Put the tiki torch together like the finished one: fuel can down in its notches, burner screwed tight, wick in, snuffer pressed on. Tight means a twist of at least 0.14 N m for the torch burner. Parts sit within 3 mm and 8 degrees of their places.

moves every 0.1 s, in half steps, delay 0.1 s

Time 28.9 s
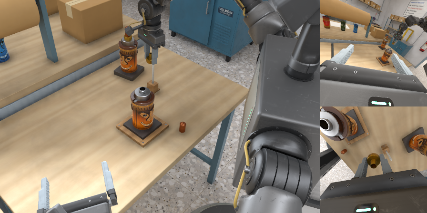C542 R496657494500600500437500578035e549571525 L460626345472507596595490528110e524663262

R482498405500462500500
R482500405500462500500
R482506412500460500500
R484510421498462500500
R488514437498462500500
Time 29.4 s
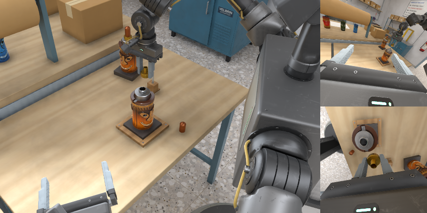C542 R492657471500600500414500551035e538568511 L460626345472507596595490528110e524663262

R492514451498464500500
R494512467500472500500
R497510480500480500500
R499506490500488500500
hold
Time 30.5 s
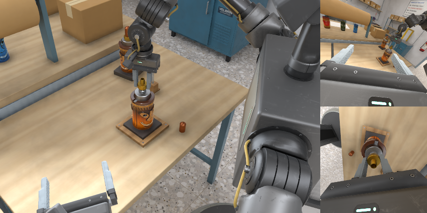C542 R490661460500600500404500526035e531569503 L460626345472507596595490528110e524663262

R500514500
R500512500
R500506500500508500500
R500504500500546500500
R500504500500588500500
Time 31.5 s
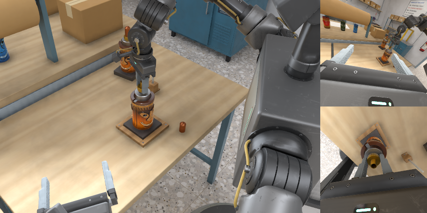C542 R490663460500600500464500593035e528575505 L460626345472507596595490528110e524663262

R500504502500616500500
R500504502500618500500e497508503
R500504502500620500500e501496498
R500504500500618500500
R500504500500618500500e497508503
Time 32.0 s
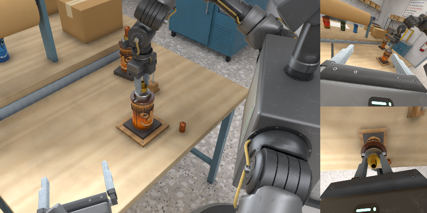C542 R490663461500600500562500578035e529575505 L460626345472507596595490528110e524663262

R500504500500616500500e498502500
R500504500500616500500e501494498
R500504500500618500500
R500504500500618500500e499506502
R500504500498618500500e502496500
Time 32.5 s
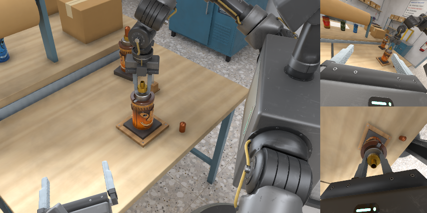C542 R490663461500600501599500486035e528575505 L461626345472507596595490528110e524663262

R500504500500618500500
R500504500500620500500e497508503
R500504500500610500500
R500504500498572500500
hold
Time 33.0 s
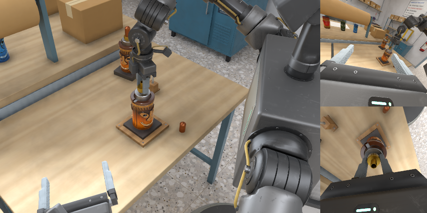C542 R490664460500600500539500408035e528576506 L460626345472507596595490528110e524663262

R498504500500506500500
hold
hold
R498504500500500500514
R498504500500500500511
hold
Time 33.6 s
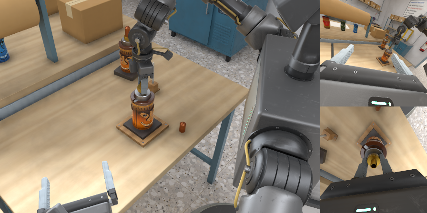C542 R490664460500600500527500404035e528577506 L461626345472507596595490528110e524663262

hold
hold
hold
R502498501500476500500
R500498500500432500500
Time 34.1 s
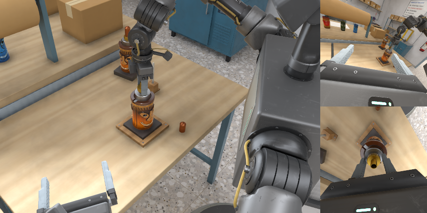C542 R490664460500600500527500404046e528577506 L460626345472507596595490528110e524663262

R500500500500398500500e504484491
R500500500500384500500
R502498500500382500500
R502498500500384500500e506482490
R500500500500384500500
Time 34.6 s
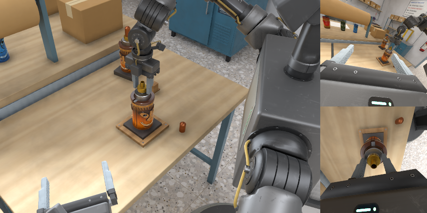C542 R490664460500600500589500455046e529574505 L460626345472507596595490528110e524663262

R500500500500384500500
R500500500500384500500e505480488
R500500500500382500500
R500500500500384502500
R500498500500384502500
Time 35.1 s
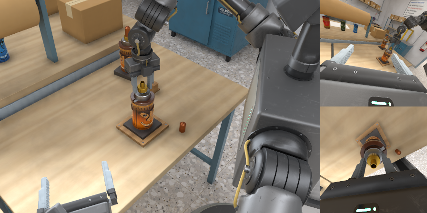C542 R490664460500600500584500555046e530569502 L460626345472507596595490528110e524663262

R500498502500382500500e507482488
R500498500500384500500
R500498500500384500500
R500500500500384500500e505482486
R500500500500384500500
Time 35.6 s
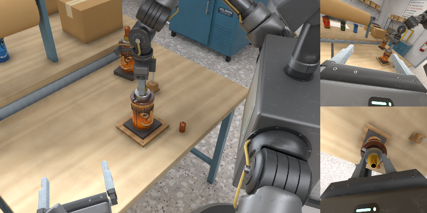C542 R490664460500600500495500600046e531565499 L460626345472507596595490528110e524663262

R500500500500384500500
R502500500500384500500e500500502
R500498500500384500500
R500500502500384500500
R500500500500384500500e501502504
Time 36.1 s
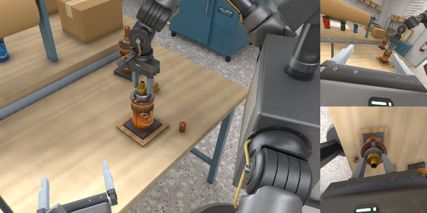C542 R490664460500600500411500545046e532563497 L460626345472507596595490528110e524663262

R500498500500384500500
R500500500500384500500e500506506
R500500500500408500500
R500500500500452500500
hold
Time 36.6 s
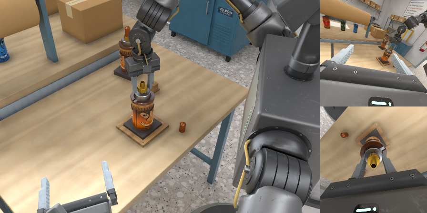C542 R490664460500600500413500451046e532563498 L460626345472507596595490528110e524663262

hold
R500500500500502500460
R500500500500502500460
R500500500500500500460
R500500500500500500464
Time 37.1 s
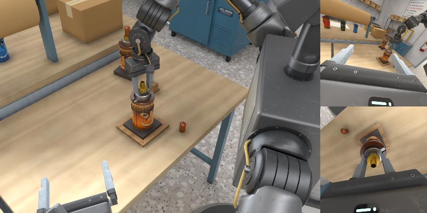C542 R490664460500600500416500447036e532563497 L460626345472507596595490528110e524663262

hold
hold
R500500500500524500500
R500500502500568500500
R500500502500604500500
R500500500498614500500
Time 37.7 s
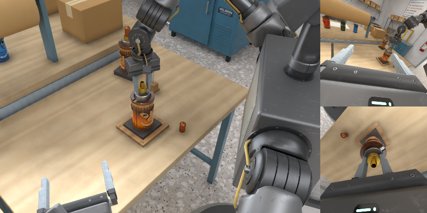C542 R490664460500600500406500466035e532564498 L460626345472507596595490528110e524663262

R500500500500616500500
R500500500500616500500
R500500500500618500500
R500500500500616500500e497514511
R502500501500614500500
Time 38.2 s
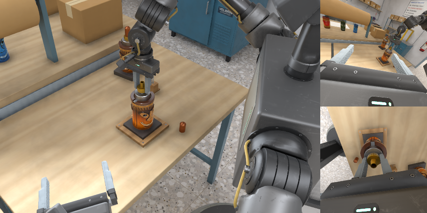C542 R490664460500600500423500564035e530570502 L460626345472507596595490528110e524663262

R502500501500616500500
R500500500500618500500e496514507
R500500500500616500500
R500500500500616500500
R500500500500616500500
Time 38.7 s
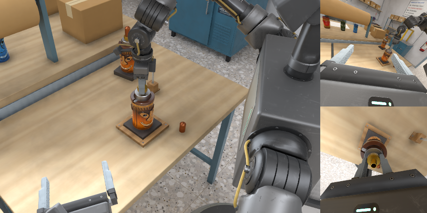C542 R490664460500600500516500599035e529573504 L460626345472507596595490528110e524663262

R500500500500618500500e495512505
R500500500500618500500e501494498
R500500500500618500500e503490497
R500500500500616500500
R500500500500614500500e499504502
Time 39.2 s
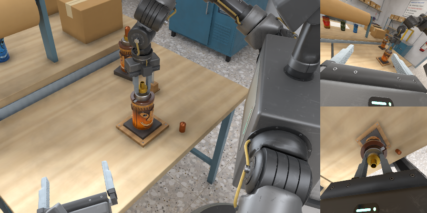C542 R490664460500600500593500536035e528575505 L460626345472507596595490528110e524663262

R500500500500616500500e501494498
R500500500500618500500
R502500500500616500500e499508504
R500500502500616500500e502498500
R500500502500616500500e503492497
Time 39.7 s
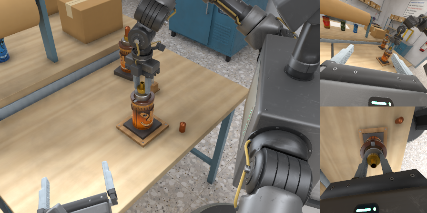C542 R490664460500600500578500438035e528576506 L460626345472507596595490528110e524663262

R500500500500592500515
R502500500500548500511
hold
hold
R500500500500474500500
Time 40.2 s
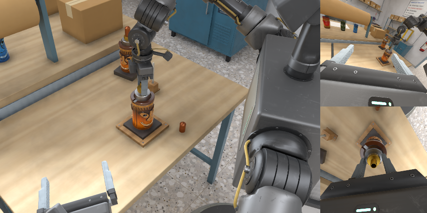C542 R490664460500600500527500404046e528576505 L460626345472507596595490528110e524663262

R500500500500430500500
R500500500500396500500e504482491
R500500500500384500500
R500498500500384500500
R502500500500384500500e505482488
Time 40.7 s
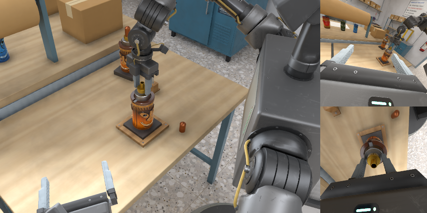C542 R490664460500600500578500438046e529573504 L460626345472507596595490528110e524663262

R500500502500384500500
R500498500500384500500
R500500500500384500500
R500500500500384502500e507480486
R500500500500384502500
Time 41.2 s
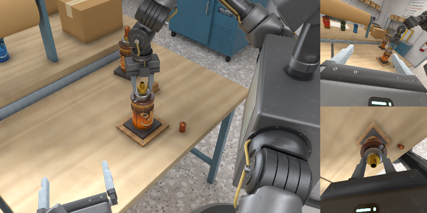C542 R490664460500600500593500536046e530569502 L460626345472507596595490528110e524663262

R502498500500384500500
R500498500500384500500
R499500502500384500500e507482486
R500500500500384500500
R500500500500384500500
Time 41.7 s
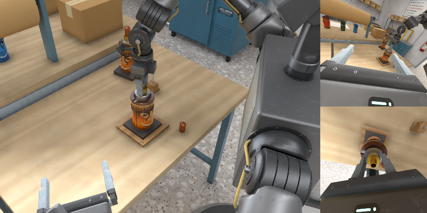C542 R490664460500600500516500599046e531565498 L460626345472507596595490528110e524663262

R502500500500384500500e500500502
R500500500500382500500
R500500502500384500500
R500500502500384500500e501502504
R500498500500384500500
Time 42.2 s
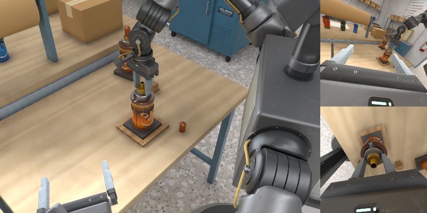C542 R490664460500600500423500563046e532563497 L460626345472507596595490528110e524663262

R500500500500384500500e498506507
R500500500500384500500
R500500500500384500500
R500500500500410500500
R502498500500452500500
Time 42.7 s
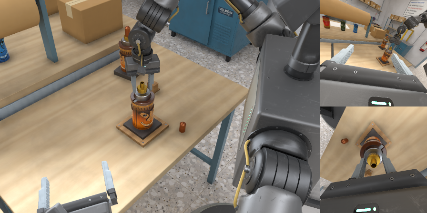C542 R490664460500600500406500465046e532563497 L460626345472507596595490528110e524663262

hold
hold
R500500502500500500460
R500500500500500500460
R500500500500500500460
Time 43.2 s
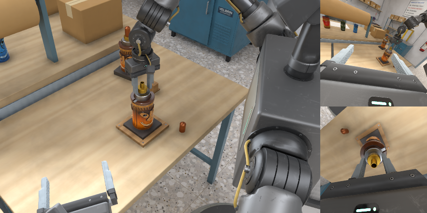C542 R490664460500600500416500446046e532562496 L460626345472507596595490528110e524663262

R500500500500500500463
hold
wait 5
R500500500500548500500
R500500500500594500500
R500502500498614500500
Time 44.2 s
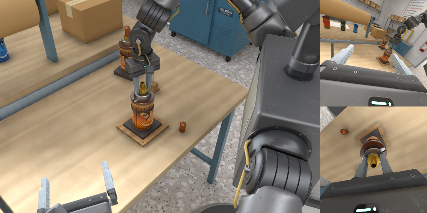C542 R490664460500600500410500456035e532563497 L460626345472507596595490528110e524663262

R500502500498616500500
R500502500500616500500e495514512
R500502500500616500500
R500502500500616500500
R500502500500618500500
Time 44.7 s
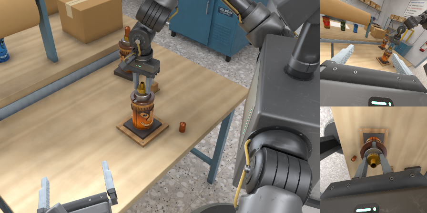C542 R490664460500600500416500555035e531567501 L460626345472507596595490528110e524663262

R500502500500616500500e496514509
R500502500500616500500
R500502500500616500500
R500502500500616500500
R500502500500616500500e496514507
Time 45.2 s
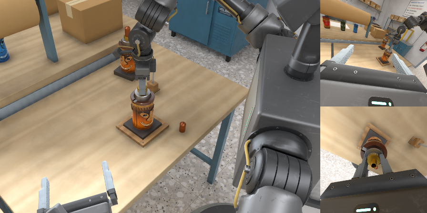C542 R490664460500600500506500600035e529572503 L460626345472507596595490528110e524663262

R500502500498616500500
R500502500500616500500
R500502500500616500500e496514507
R500502500498616500500e499506504
R500502500498616500500e502496500
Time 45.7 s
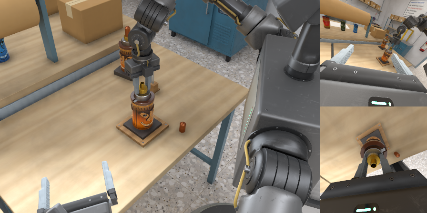C542 R490664460500600501589500545035e528576505 L460626345472507596595490528110e524663262

R500502500500616500500
R500502500500616500500e496508501
R500502500500616500500e502496500
R500502500500616500500e501494498
R500502500500616500500
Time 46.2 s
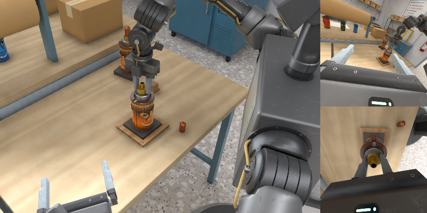C542 R490665460500600500584500446035e528576505 L460626345472507596595490528110e524663262

R500502500500608500514
R500502500498570500511e499508504
hold
R502498500500504500500
R502498500500492500500
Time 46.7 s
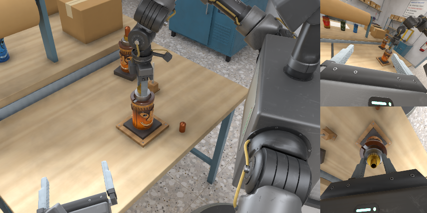C542 R490665460500600500527500404046e528577506 L460626345472507596595490528110e524663262

R500498502500454500500
R499500502500412500500
R500500500500388500500e504484491
R500500500500384500500
R502500500500384500500
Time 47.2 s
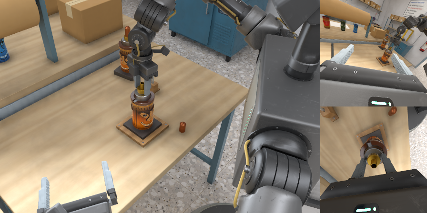C542 R490665460500600500571500430046e528575505 L460626345472507596595490528110e524663262

R500498500500382500500e503482489
R500500500500382500500
R500500500500382500500
R500500500500384502500e505482488
R500498500500384502500
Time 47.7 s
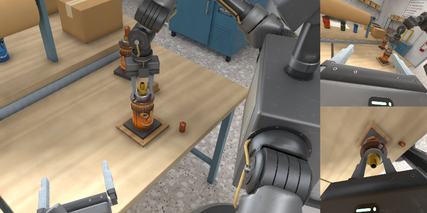C542 R490665460501600500596500527046e529571503 L460626345472507596595490528110e524663262

R502500500500384500500
R502500500500384500500e505484488
R500500500500384500500
R500498502500384500500
R500498502500384502500e507482486
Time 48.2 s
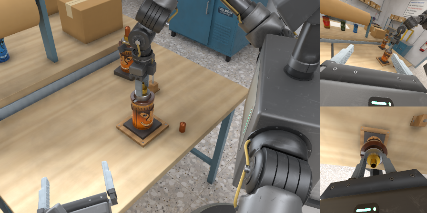C542 R490665460500600500526500597046e531567500 L460626345472507596595490528110e524663262

R500500500500382502500
R500500500500382500500
R500500500500384500500e500500500
R500500500500384500500
R500500502500384500500e499504504
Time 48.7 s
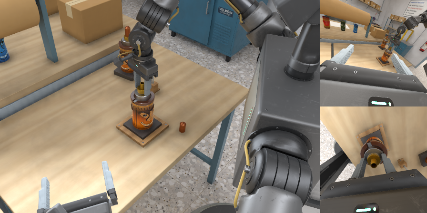C542 R490665460500600500430500571046e532564497 L460626345472507596595490528110e524663262

R500500502500384500500
R500500500500382500500
R500500500500384500500e500502500
R500500500500384500500e498508507
R500500500500384500500
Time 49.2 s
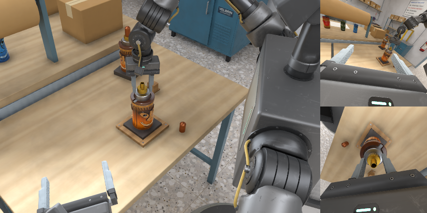C542 R490665460500600500403500475046e532563497 L460626345472507596595490528110e524663262

R500500500500390500500
R502500500500428500500
hold
R500498500500496500500
R500500502500500500460
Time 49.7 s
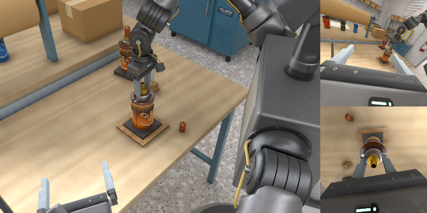C542 R490665460500600500445500417046e532563497 L460626345472507596595490528110e524663262

R500500502500500500460
R500500500500500500460
R500500500500500500490
R500500500500508500490
R500500500500548500490
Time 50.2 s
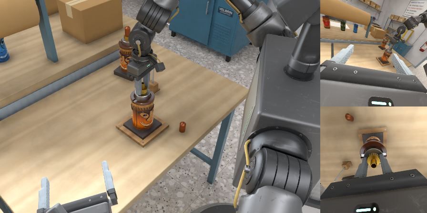C542 R490665460500600500445500416034e532563497 L460626345472507596595490528110e524663262

R500500500500590500500
R500500500500610500500e497512511
R500500500500616500500
R500500500500616500500
R500500500500616500500
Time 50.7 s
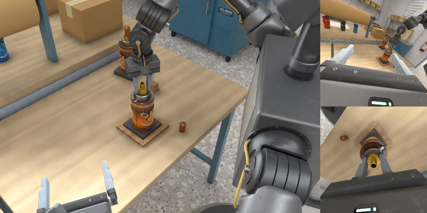C542 R490665460500600500403500475034e531566499 L460626345472507596595490528110e524663262

R500500500500616500500
R500500502500618500500e497512511
R500500500500616500500
R500500500500616500500
R500500500500614500500
